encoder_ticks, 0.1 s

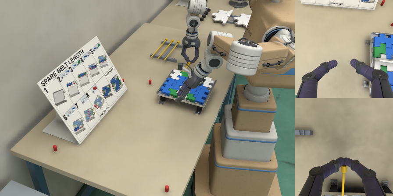R joints 106 10 -113 106 -68 10 23, 344 -128 923, -1 -3 -100, -95 31 0, 0, tips 0 -6 145, 0 5 146. L joints 122 53 -118 140 -67 -20 -104, 387 289 1003, 49 -7 -87, -13 -99 0, 28, tips 0 22 146, 0 -22 146. Torso joints 524. Base. Camera 384 1375 1830, 10 -78 -61, -99 -12 0
3258,2160,758,3257,1275,2157,2307,0,0,-6,145,0,5,146,3432,2651,706,3642,1282,1824,860,28,0,22,146,0,-22,146,524,0,0,2048

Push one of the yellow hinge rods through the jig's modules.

3256,2149,760,3243,1275,2160,2306,1,0,10,138,0,-19,133,3432,2651,706,3642,1283,1824,859,28,0,23,146,0,-22,146,524,0,0,2048
